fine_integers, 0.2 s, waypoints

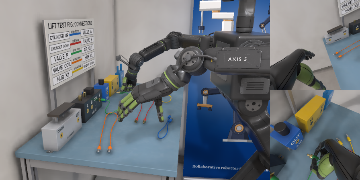R 538 -350 56, 41 34 -85, -4 -92 -39, 2, tips 18 34 107, 19 58 109, 6 45 63, -10 43 56, -22 42 51. L 434 340 204, 13 -21 -97, -99 0 -14, 96, tips 15 12 123, 21 -106 124, 4 -106 125, -13 -107 122, -28 -104 102. Base. Camera 449 1017 487, 1 -96 -29, -100 -1 0
53793,-34972,5617,-26917,1661,-5658,220,1832,3414,10656,1913,5773,10860,646,4495,6265,-1045,4285,5600,-2206,4196,5109,43390,34030,20437,21547,-21868,3756,9600,1503,1198,12309,2110,-10566,12424,396,-10619,12530,-1255,-10690,12154,-2815,-10438,10221,0,0,0

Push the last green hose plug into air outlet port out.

55490,-36744,4576,-26774,3479,-5991,0,1945,4353,10151,2048,4787,10279,645,4518,6328,-1065,4308,5571,-2159,4182,5155,43389,34015,20421,21540,-21857,3758,9600,1501,1196,12309,2112,-10564,12424,394,-10618,12530,-1257,-10691,12154,-2816,-10437,10222,23,-3,3
